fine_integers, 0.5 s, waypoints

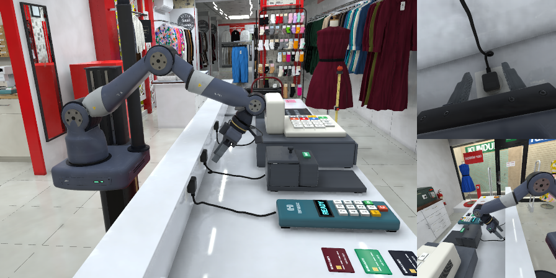R 80 489 102, 0 -59 -80, 100 1 -1, 58. Camera 1143 609 482, -95 -13 -29, -13 99 -4
7952,48881,10246,18427,18724,-6144,5841

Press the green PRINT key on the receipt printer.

7890,57748,13946,20538,20816,-3024,9
